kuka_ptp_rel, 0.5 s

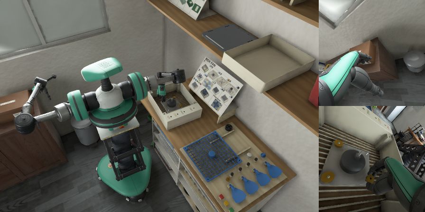R joints 78 102 -109 107 101 -88 -154, 168 -474 827, 0 1 -100, -91 42 0, 19, tips 14 28 124, 23 62 125, 6 62 126, -10 43 56, -22 42 51. L joints 65 113 -49 136 77 -69 58, 365 405 1096, 0 0 -100, -91 -42 0, 96, tips 15 12 123, 21 -106 124, 4 -106 125, -13 -107 122, -28 -104 102. Torso joints 289. Base. Camera -1059 148 2271, 60 -29 -74, -43 -90 -1

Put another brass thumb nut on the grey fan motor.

R: PTP_REL {A1 -0.49, A2 -0.83, A3 -0.59, A4 -0.60, A5 0.04, A6 1.14, A7 -0.07}
R: GRIP(4.0)
R: SET_thumb({thumb_x 0.7, thumb_y 0.9, thumb_z 0.1})
